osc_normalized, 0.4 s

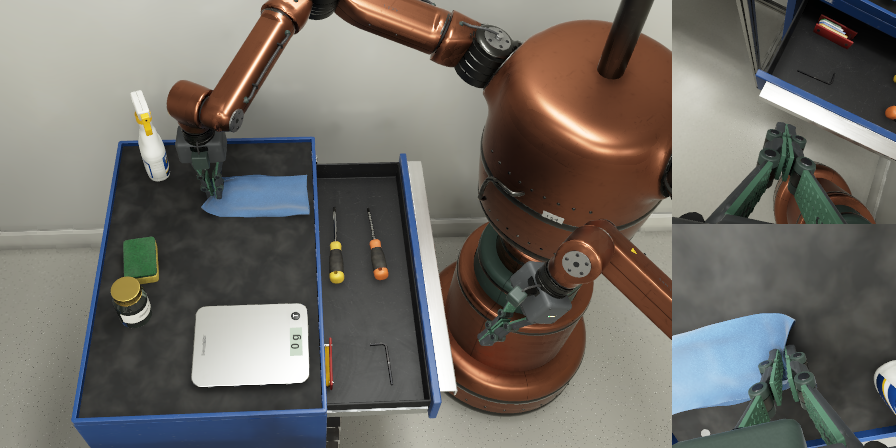R 611 -548 121, -3 4 -100, 69 -72 -5, 7. L 515 116 163, 36 -24 -90, -57 -82 0, 0. Camera 1183 295 1369, -45 -38 -81, -67 74 2

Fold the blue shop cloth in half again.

[-0.020, 0.023, 0.002, -0.004, 0.004, 0.000, 0.93, 0.000, 0.000, 0.000, 0.000, 0.000, 0.000, 1.00]
